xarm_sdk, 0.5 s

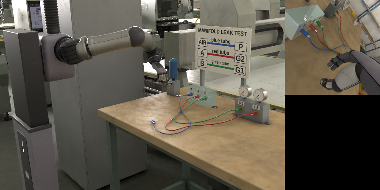R 519 -225 109, 0 7 -100, -11 -99 -7, 30, tips 12 18 104, 20 61 105, 6 61 105, -8 34 55. Base. Camera -582 -1568 569, 56 78 -29, 80 -60 -4
arm.set_servo_cartesian([519.0, -225.5, 108.9, -175.9, 0.2, -6.3])
arm.set_gripper_position(319)
arm.move_thumb(12.5, 18.1, 104.3)
arm.move_index(19.9, 60.8, 105.3)
arm.move_middle(5.6, 61.1, 105.3)
arm.move_ring(-8.1, 33.7, 55.4)
base.move(0.0, 0.0, 0.0)

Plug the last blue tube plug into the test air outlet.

arm.set_servo_cartesian([503.6, -255.7, 122.3, -176.2, 0.0, 4.6])
arm.set_gripper_position(323)
arm.move_thumb(12.4, 18.2, 105.0)
arm.move_index(20.5, 61.2, 105.0)
arm.move_middle(5.7, 61.7, 104.9)
arm.move_ring(-8.2, 33.6, 55.5)
base.move(0.0, 0.1, 0.0)
